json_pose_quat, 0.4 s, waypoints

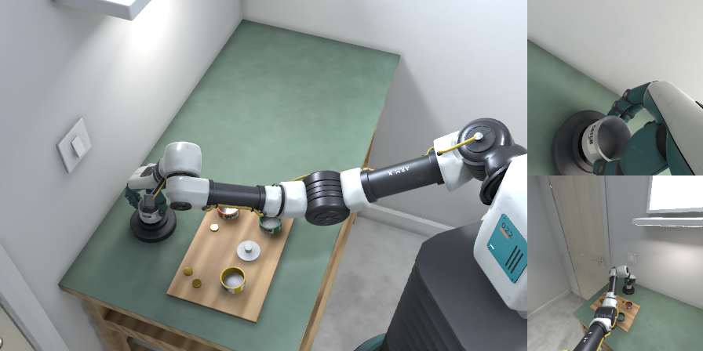R 656 -466 71, 0 0 -100, 71 -70 0, 49, tips 15 13 125, 24 76 125, 6 76 126, -10 42 56, -22 42 51. Base. Camera 661 352 1103, -21 -61 -76, -95 32 1
{"arm": {"position": [0.656, -0.466, 0.071], "rotation": [0.000, 0.923, 0.384, 0.001], "gripper": 0.049, "thumb": [0.015, 0.013, 0.125], "index": [0.024, 0.076, 0.125], "middle": [0.006, 0.076, 0.126], "ring": [-0.010, 0.042, 0.056], "little": [-0.022, 0.042, 0.051]}, "base": [0.000, 0.000, 0.000]}

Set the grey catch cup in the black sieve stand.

{"arm": {"position": [0.657, -0.465, 0.064], "gripper": 0.034, "thumb": [0.016, 0.027, 0.124], "index": [0.023, 0.069, 0.124], "middle": [0.006, 0.069, 0.124], "ring": [-0.011, 0.043, 0.056], "little": [-0.021, 0.041, 0.052]}}
